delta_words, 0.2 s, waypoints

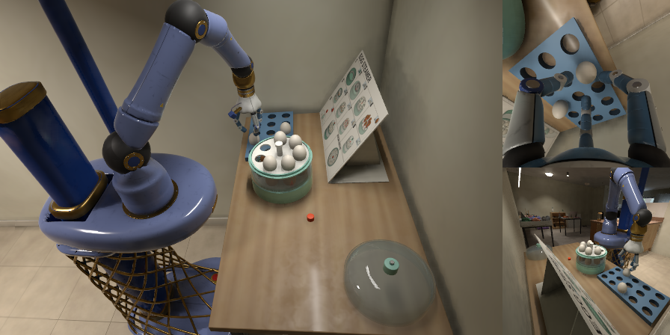R -90 693 981, 0 100 0, -39 0 92, 45, tips 0 -31 146, 27 15 147, -27 15 147. Base. Camera 780, -9 67 74, 99 13 0

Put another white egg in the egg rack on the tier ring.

R down 22 near 1 open 1t500500500i500500500m500500500 B500500500
